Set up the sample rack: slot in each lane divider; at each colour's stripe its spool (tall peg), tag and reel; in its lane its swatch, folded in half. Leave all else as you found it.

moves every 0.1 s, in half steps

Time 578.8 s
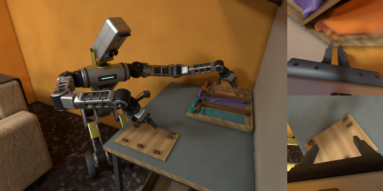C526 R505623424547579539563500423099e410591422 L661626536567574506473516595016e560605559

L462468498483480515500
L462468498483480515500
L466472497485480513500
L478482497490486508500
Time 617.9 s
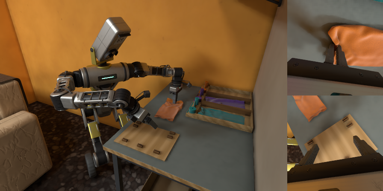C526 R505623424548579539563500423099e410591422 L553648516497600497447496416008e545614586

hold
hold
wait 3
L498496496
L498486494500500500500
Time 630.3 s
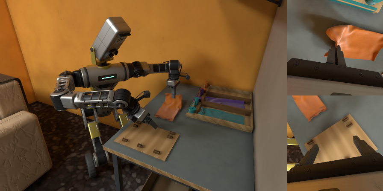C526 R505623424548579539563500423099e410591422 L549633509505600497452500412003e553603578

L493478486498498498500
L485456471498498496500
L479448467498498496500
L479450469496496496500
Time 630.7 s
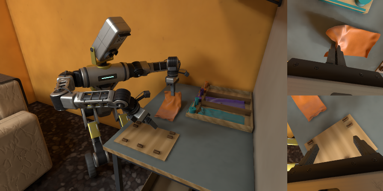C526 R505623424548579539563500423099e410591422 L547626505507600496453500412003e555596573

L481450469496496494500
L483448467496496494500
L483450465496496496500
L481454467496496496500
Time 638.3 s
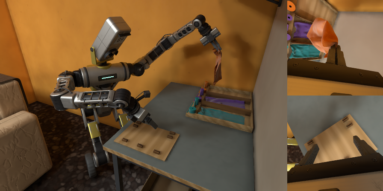C526 R505623424548579539563500423099e410591422 L619560524567574491571433479003e542557576

L560504512492482492500
L560504512490482492500
L560504512490482490500
L562504510492484490500
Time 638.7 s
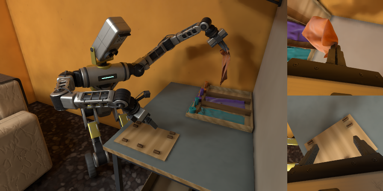C526 R505623424548579539563500423099e410591422 L632561527572569495569428492003e545557572

L564504511492484492500
L558508506494488490500
L552514502498494488500
L548518500500498488500
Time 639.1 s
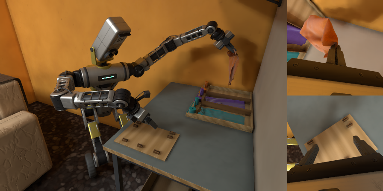C526 R505623424548579539563500423099e410591422 L645563528577564499564423499003e547557566

L548520498500498488500
L548518498498498488500
L550516498498498488500
L548516498500498488500
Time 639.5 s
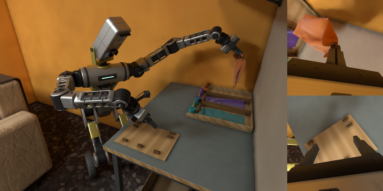C526 R505623424548579539563500423099e410591422 L655567528582557500557418500003e550560561

L546518498500496488500
L546518500500496488500
L542516500500498488500
L526508499
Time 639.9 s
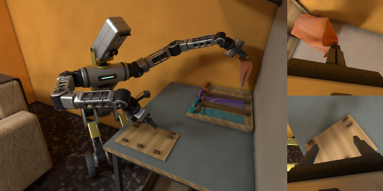C526 R505623424548579539563500423099e410591422 L664571528586550502550414501003e553563555

L510502500
hold
hold
hold
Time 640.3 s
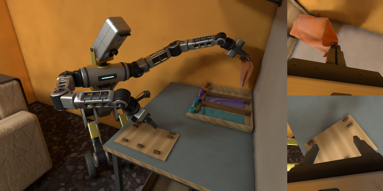C526 R505623424548579539563500423099e410591422 L665571528587550502550413501003e554563554

hold
hold
hold
hold
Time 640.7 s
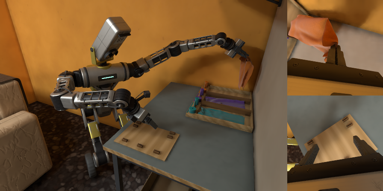C526 R505623424548579539563500423099e410591422 L665571528587550502550413501003e554563554

hold
hold
hold
hold
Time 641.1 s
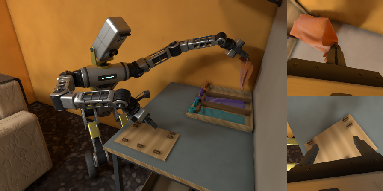C526 R505623424548579539563500423099e410591422 L665571528587550502550413501003e554563554

hold
hold
hold
hold
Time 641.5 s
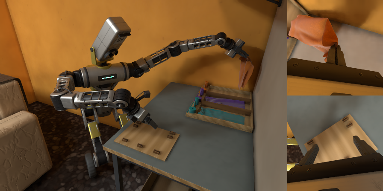C526 R505623424548579539563500423099e410591422 L665571528587550502550413501003e554563554

hold
hold
hold
hold
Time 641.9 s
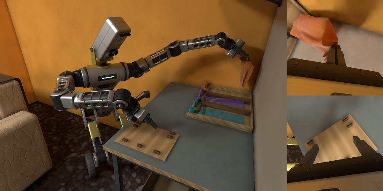C526 R505623424548579539563500423099e410591422 L665571528587550502550413501003e554563554

hold
hold
hold
hold
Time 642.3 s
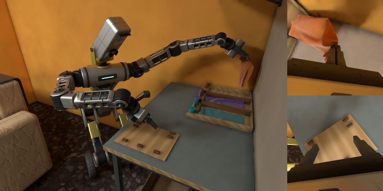C526 R505623424548579539563500423099e410591422 L665571528587550502550413501003e554563554

hold
hold
hold
hold
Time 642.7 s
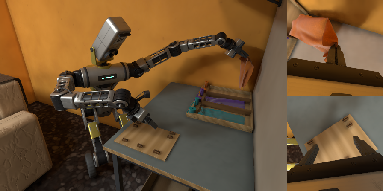C526 R505623424548579539563500423099e410591422 L665571528587550502550413501003e554563554

hold
hold
hold
hold
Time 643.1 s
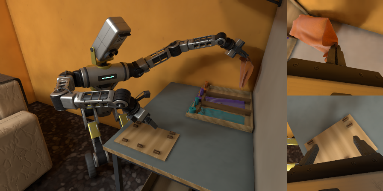C526 R505623424548579539563500423099e410591422 L665571528587550502550413501003e554563554

hold
hold
hold
hold
L510506498500500496500
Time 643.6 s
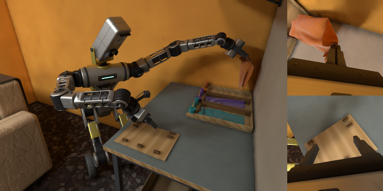C526 R505623424548579539563500423099e410591422 L665571528587550502550413501003e554563554

L520512497500500494500
L524516495500500494500
L522514493498500492500
L522512491498500492500
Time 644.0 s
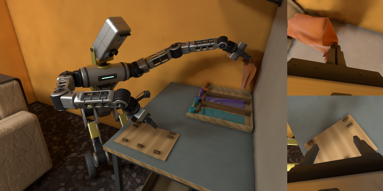C526 R505623424548579539563500423099e410591422 L670574526589545502545411501003e555565551

L524514493500500492500
L522514491500500492500
L520514491500500492500
L518518493500500494500
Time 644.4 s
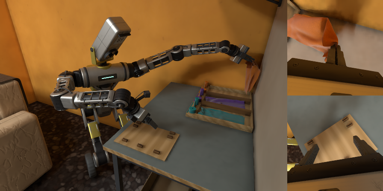C526 R505623424548579539563500423099e410591422 L675577525591540502540409501003e557568546

L516526495500500496500
L514530495500500494500
L514532495500500494500
L514534495500500496500
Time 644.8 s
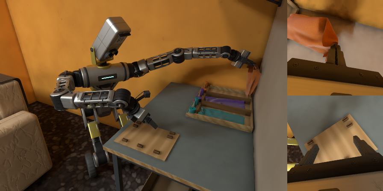C526 R505623424548579539563500423099e410591422 L678584524593537502537407501003e558572544

L512530494500500496500
L506518494
hold
hold
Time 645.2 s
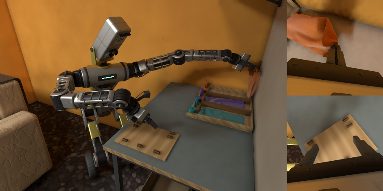C526 R505623424548579539563500423099e410591422 L679587523593536502536407501003e559574542

hold
hold
hold
hold
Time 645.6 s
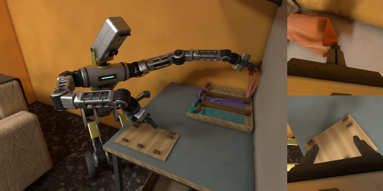C526 R505623424548579539563500423099e410591422 L679587523593536502536407501003e559574542

hold
hold
hold
hold
hold
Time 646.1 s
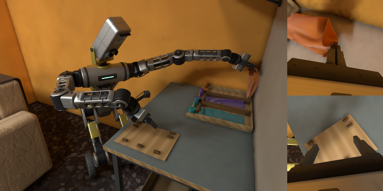C526 R505623424548579539563500423099e410591422 L679587523593536502536407501003e559574542

hold
hold
hold
hold
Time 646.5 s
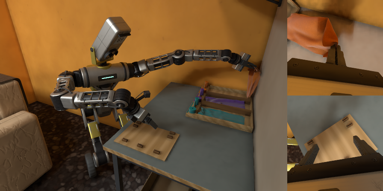C526 R505623424548579539563500423099e410591422 L679587523593536502536407501003e559574542

L498518500
L496534500
L494534506500500502500
L490522508500502504500
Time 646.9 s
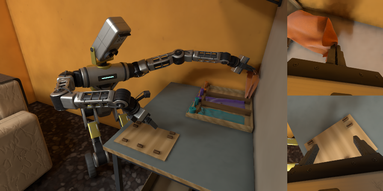C526 R505623424547579539563500423099e410591422 L678592523593536502536407501003e559574545

L486518507500504504500
L484520509500504504500
L479524515500506508500
L473524521502510512500
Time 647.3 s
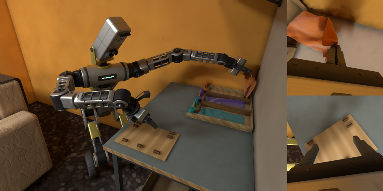C526 R505623424548579539563500423099e410591422 L675597525592540499540408500003e558574554

L469526523502514512500e489514568
L469528523500514512500e489524566
L469530521501514514500e492534556
L471528517503514514500
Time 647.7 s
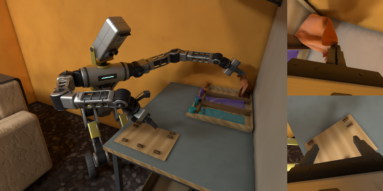C526 R505623424548579539563500423099e410591422 L668603530587549490548413495003e556579568

L473526515503514516500
L475526517503514516500e493524528
L475528517503514516500
L475528517503514516500
